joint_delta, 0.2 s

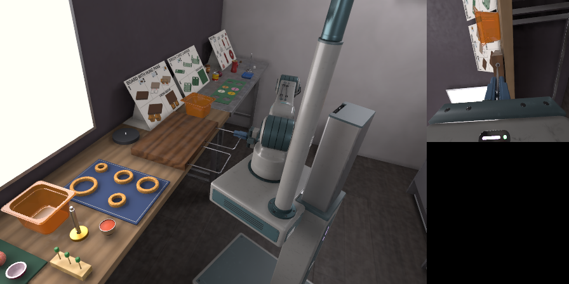R joints 66 80 -1 98 95 91 -86, 443 -326 25, 94 33 1, 0 2 -100, 6. Torso joints 580. Base. Camera -287 794 833, 52 -65 -55, -75 -65 7

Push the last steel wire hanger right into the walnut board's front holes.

R497499503502504497499522 B500500500
